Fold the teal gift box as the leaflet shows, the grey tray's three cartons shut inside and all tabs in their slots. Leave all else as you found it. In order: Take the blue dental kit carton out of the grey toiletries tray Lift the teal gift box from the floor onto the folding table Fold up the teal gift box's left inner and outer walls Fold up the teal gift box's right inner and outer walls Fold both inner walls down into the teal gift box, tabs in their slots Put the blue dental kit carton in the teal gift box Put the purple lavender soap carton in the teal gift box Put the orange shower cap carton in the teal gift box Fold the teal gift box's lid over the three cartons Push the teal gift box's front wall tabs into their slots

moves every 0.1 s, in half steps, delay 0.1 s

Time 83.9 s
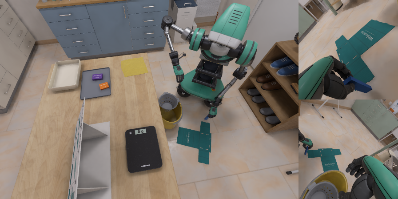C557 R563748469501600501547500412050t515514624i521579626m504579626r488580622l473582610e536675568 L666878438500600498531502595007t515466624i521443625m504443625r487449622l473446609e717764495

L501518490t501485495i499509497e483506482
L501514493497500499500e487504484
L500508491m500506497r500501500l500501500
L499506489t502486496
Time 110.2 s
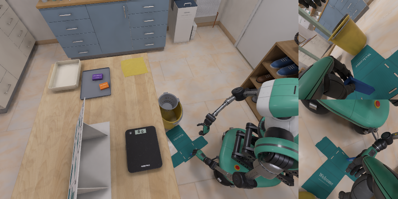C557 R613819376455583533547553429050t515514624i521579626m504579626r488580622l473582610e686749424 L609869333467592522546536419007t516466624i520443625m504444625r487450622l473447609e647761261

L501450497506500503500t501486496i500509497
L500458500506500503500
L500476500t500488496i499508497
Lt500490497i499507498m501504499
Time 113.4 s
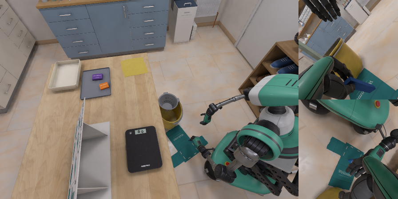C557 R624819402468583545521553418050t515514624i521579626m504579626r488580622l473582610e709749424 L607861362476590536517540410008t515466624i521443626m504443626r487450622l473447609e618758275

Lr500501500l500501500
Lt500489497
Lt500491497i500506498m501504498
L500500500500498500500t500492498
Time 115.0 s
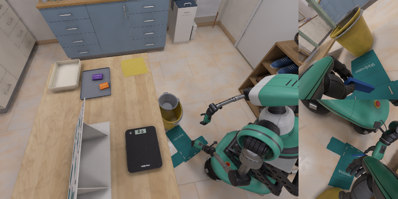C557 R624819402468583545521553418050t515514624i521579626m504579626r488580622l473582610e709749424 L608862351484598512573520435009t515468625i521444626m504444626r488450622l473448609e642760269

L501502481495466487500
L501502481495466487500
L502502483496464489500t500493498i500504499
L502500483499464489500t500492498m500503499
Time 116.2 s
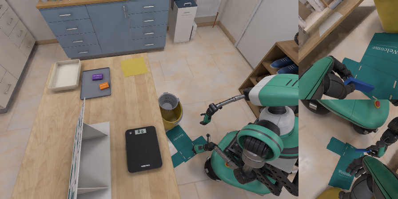C557 R624819402468583545521553418050t515514624i521579626m504579626r488580622l473582610e709750424 L609864339506600503600494505009t515467625i521443626m504443626r488450622l473448609e650761274

L500502484499464489500t500497499i500502499e490504508
L500500484497464490500e485504506
L501500486498464492500e488504507
L502500487500464496500e499504510
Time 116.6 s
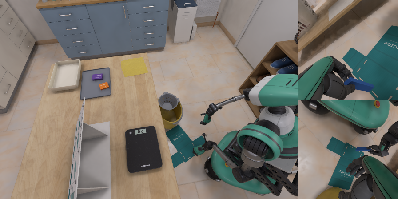C557 R624819402468583545521553418050t515514624i521579626m504579626r488580622l473582610e709750424 L609864336513599505594487532009t515468625i521444626m504444626r488450622l473448609e647762276

L502502487501464497500t500494498e499504510
L502502487501464497500t500493498i499503499e493504508
L500500488502464499500e488504507
L500500488500462500500t501491498i500504499e489504509
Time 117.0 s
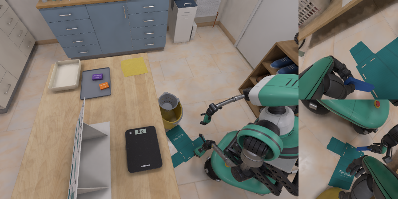C557 R624819402468583545521553418050t515514624i521579626m504579626r488580622l473582610e709750424 L610865333513599509581484556009t515467624i521443626m504444626r488450622l473448609e646763277

L502502487499462498500t501490497m501503499e497504511
L504502491501464497500i500505498e497504511
L503500489502464499500t500492498e490502508
L502500487500464500500t500493498e487502505
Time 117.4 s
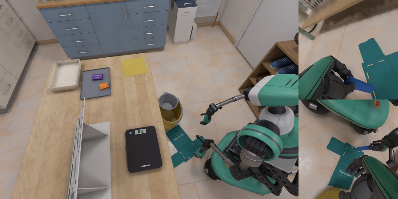C557 R624819402468583545521553418050t515514624i521579626m504579626r488580622l473582610e709749424 L610865331510599513563483576008t515466624i521443626m504443626r488450622l473448609e645764279

L502500487501462497500e488502507
L503502489501462497500t500492498e498504508
L501502490498464496500t501491498
L504504491497464495500
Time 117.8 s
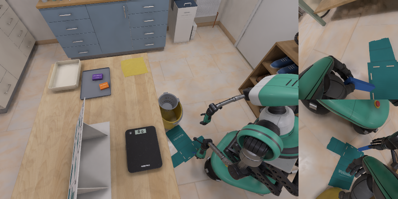C557 R624819402468583545521553418050t515514624i521579626m504579626r488580622l473582610e709750424 L611865328507598516539482590008t515467624i521443625m504443626r488450622l473448609e644764281

L502504492497464495500
L507508492497464495500
L505508493494464494500t500493498i499504499
L505508493494464494500t500494498m500503499
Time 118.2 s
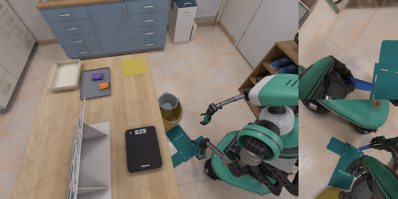C557 R624819402468583545521553418050t515514624i521579626m504579626r488580622l473582610e709750424 L612867326507599516513484598008t515466625i521443625m504443626r488450622l473448609e646766286

L505508493496464493500i500504499
L505508493496464493500t500495498i500503499m500502499
L505508493494464494500t500495499
L505506493494464494500t500494499
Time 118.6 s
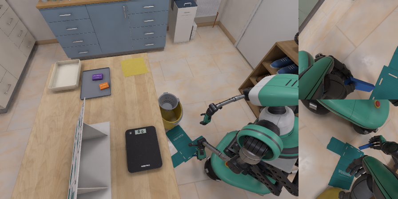C557 R624819402468583545521553418050t515514624i521579626m504579626r488580622l473582610e709750424 L613869325508599514486487598008t515467624i521443626m504443626r488450622l473448609e646767292

L504506491496464493500t501491498i500504499m500503499e489502517
L506508490496464493500t501490497e488502516
L503512494494466494500t500492498
L504516498493472492500t500494498
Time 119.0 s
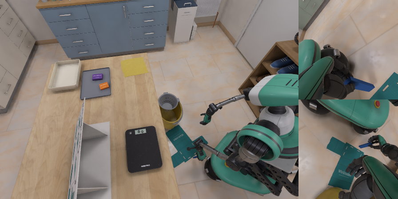C557 R624819402468583545521553418050t515514624i521579626m504579626r488580622l473582610e709749424 L614871323509599513459492591008t515466625i521443626m504443626r488450622l473448609e644767296

L497524504492480493500t500496499i500504499m500503499
L497530506492488493500t500496499i500503499m500502499
L493530508490496494500t500497499
L493528508493500495500
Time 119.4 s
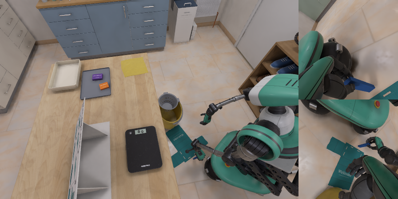C557 R624819402468583545521553418050t515514624i521579626m504579626r488580622l473582610e709749424 L614876323512599508447500585009t515467625i521443626m504443626r488450622l473448609e636767306

L495520507494500497500
L498512505496500497500t500495499
Lt500492498i499503499m500502499
L498500501499500498500t501491498
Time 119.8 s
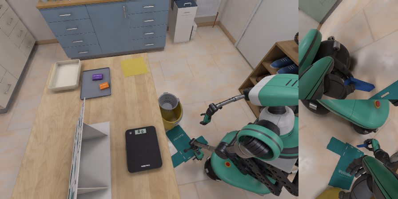C557 R624819402468583545521553418050t515514624i521579626m504579626r488580622l473582610e709749424 L613880325515599504448504585009t515467625i521443626m504444626r488450622l473448609e629765314

Lt501493498
Li500504499
Lt500494498
L497502506
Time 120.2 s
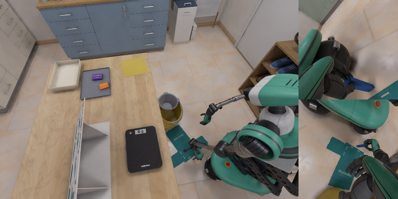C557 R624819402468583545521553418050t515514624i521579626m504579626r488580622l473582610e709749424 L613880325515599504448505585008t515466624i521443626m504443626r488450622l473448609e628765314

L492502511
L491502512501498502500
L492502511504498503500t500493498m500503499
L494502510507498505500t500492498
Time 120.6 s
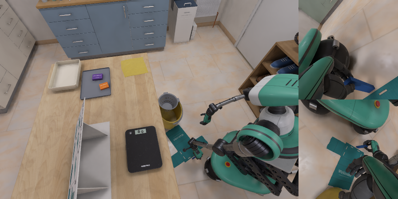C557 R624819402468583545521553418050t515514624i521579626m504579626r488580622l473582610e709749424 L611881327514599505447504585008t515467624i521443626m504443626r488450622l473448609e625764318

L497502506514496508500
L499502503517496511500
L502502499517498511500t501493498
L503502496517498511500m500502499
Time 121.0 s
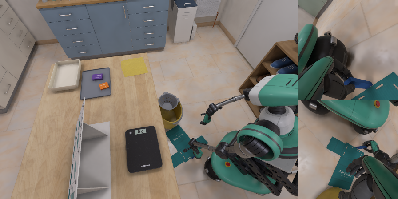C557 R624819402468583545521553418050t515514624i521579626m504579626r488580622l473582610e709749424 L611881328508599514445493583008t515467624i521443626m504444626r488450622l473448609e633767309

L503502496518496513500t500494498
L503500496518496513500
L501502497518498513500t500493498
L502502499518498513500t501490498
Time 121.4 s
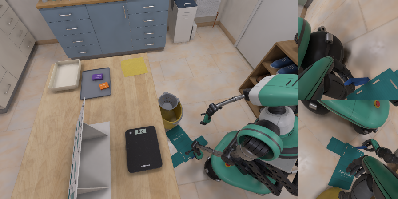C557 R624819402468583545521553418050t515514624i521579626m504579626r488580622l473582610e709749424 L611882328499596528445476580009t515468625i521444626m504444625r488450622l473448609e642767300

L502502499517496511500i500504499
L503502496517496511500
L503502496517498511500t500490497
L501502497517498511500t500492498i500503499m500501500
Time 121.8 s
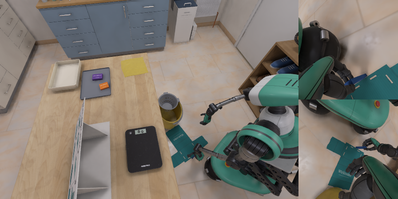C557 R624819402468583545521553418050t515514624i521579626m504579626r488580622l473582610e709749424 L611882328492592538445464575010t515468625i521444626m504444625r488450622l473448609e648767294

L500502500515498510500t500493498
L500502500t500493498i500502499
Lt500493498
L498500501503500501500
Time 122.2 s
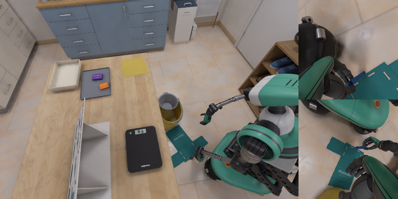C557 R624819402468583545521553418050t515514624i521579626m504579626r488580622l473582610e709749424 L611882328487588545446456572012t515470625i521443626m504444625r488450622l473448609e650766292

Lt500489497i499503499
Lt501486497i499504499
Lt501486496
Lt501486496i500505498m500503499
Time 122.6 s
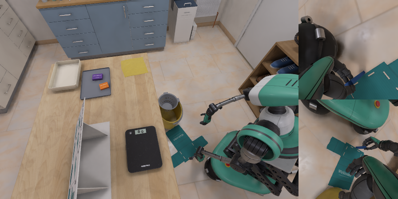C557 R624819402468583545521553418050t515514624i521579626m504579626r488580622l473582610e709749424 L611882328487588545446455572011t515469625i521443626m504443626r488450622l473448609e650766292

L501498502
L499496503t501488496
Lt500487496
L498498501t501486496i500507498m501504499
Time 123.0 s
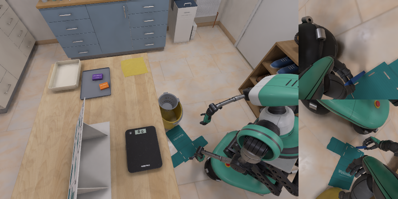C557 R624819402468583545521553418050t515514624i521579626m504579626r488580622l473582610e709749424 L611881328487588545446455572011t515468625i521442625m503443626r488450622l473448609e651766292

Lt501484495i500508498m501505499
Lt501483495i499509498
Lm500505498
Lt500486496i499508498
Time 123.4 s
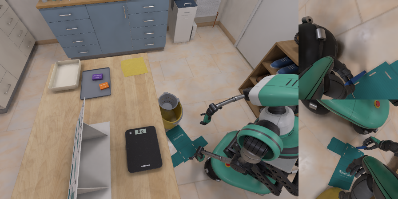C557 R624819402468583545521553418050t515514624i521579626m504579626r488580622l473582610e709749424 L611881328487588545446455572010t515468625i521442626m504442626r488450622l473448609e651766292

Lt500488496i500507497m500504498
L499500503497500499500t500490497i500505498
L499500503492502498500t500491498m500503499
L497500504487502498500t500490497
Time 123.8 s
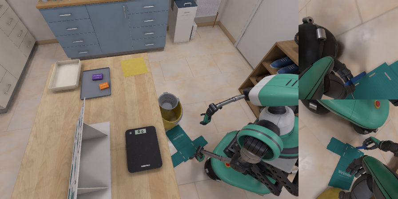C557 R624819402468583545521553418050t515514624i521579626m504579626r488580622l473582610e709749424 L611881328488590543446458573011t515468625i521442626m504443626r488450622l473448609e650766293

L499502503485502497500t500488497i500506499
L497502504485502497500
L499504503485502497500t500489497
L499506503483502498500t500490497i499505498
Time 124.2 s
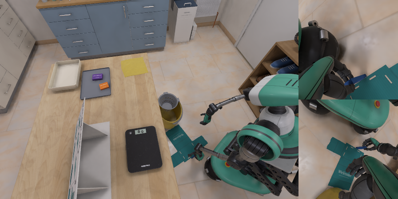C557 R624819402468583545521553418050t515514624i521579626m504579626r488580622l473582610e709749424 L610882328491594532447468578009t515467625i522443626m504443626r488450622l473448609e646767298

L500508504483502498500t500492497i499504498
L502510504484502500500t500493499i499503499
L500500500500500500500t500493498
hold
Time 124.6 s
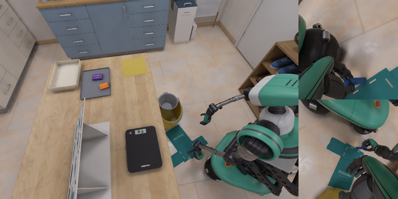C557 R624819402468583545521553418050t515514624i521579626m504579626r488580622l473582610e709750424 L610883329492596525448474581009t515468625i521443626m504443626r488450622l473448609e643767302

Li500503499
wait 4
Lt501492498i500504499
hold
hold
hold
L500500500503500501500t500493498i500503499
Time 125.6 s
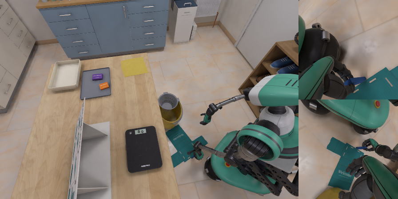C557 R624819402468583545521553418050t515514624i521579626m504579626r488580622l473582610e709749424 L610882328492596526447473581009t515468625i521443626m504443626r488450622l473448609e644767301

L502500499506500503500
L502502499508500507500
L502502499511498508500
L501502497514498508500
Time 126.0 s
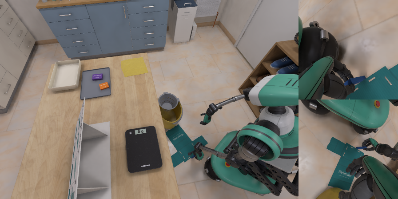C557 R624819402468583545521553418050t515514624i521579626m504579626r488580622l473582610e709749424 L610883328487594533448466578010t515468625i521443626m504443626r488450622l473448609e646767298

L501502497515498510500t501492498
L502500499515500510500t501491498i500504499
L502500499514500508500t501490498
L499500498513498507500
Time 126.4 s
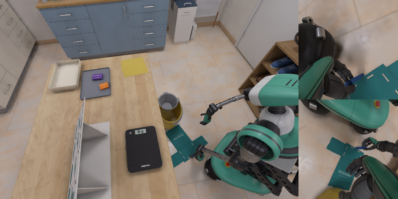C557 R624819402468583545521553418050t515514624i521579626m504579626r488580622l473582610e709749424 L610883328482590540450457575011t515469625i521442626m504443626r488450622l473448609e650766294

hold
L500500500504500503500t500490497
L499500503t500492498
Li500504499
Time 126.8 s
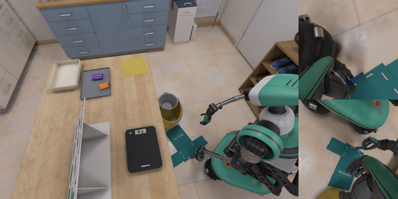C557 R624819402468583545521553418050t515514624i521579626m504579626r488580622l473582610e709749424 L610883328481588543450454573012t515469625i521442626m504442626r488450622l473448609e651766293

hold
L500500500500500500500
hold
Li499504498
hold
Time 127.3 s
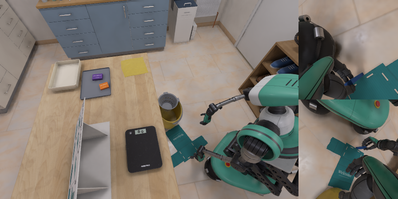C557 R624819402468583545521553418050t515514624i521579626m504579626r488580622l473582610e709749424 L610883328481589542450454574012t515469625i521442626m504442626r488450622l473448609e651766293

hold
hold
Lt501488497i500506499
L500502500t501487496
hold
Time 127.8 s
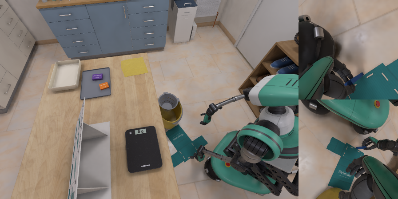C557 R624819402468583545521553418050t515514624i521579626m504579626r488580622l473582610e709749424 L611883328481589542450455574011t515469625i521442626m504442626r488450622l473448609e651766293

Lt500488497
Lt500489497
hold
Lt500489497
Li500505498 B500499501
L496502502t500490497 B500498503
L495502503501502502500 B500497504
L493502504t500488497 B500495506
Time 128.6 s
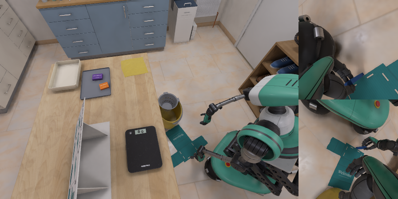C557 R624819402467583545522553418050t515514624i521579626m504579626r488580622l473582610e709749425 L610883328481589542450455574011t515469625i521443626m504443626r488450622l473448609e651766293

L492500502503504501500t501485496i499507498m501504499 B500494508
L490500503503504501500t501483495 B500492510
L489502504501504502500i499508497m500505498 B501491511
L487502505501506502500m500505498 B501490513
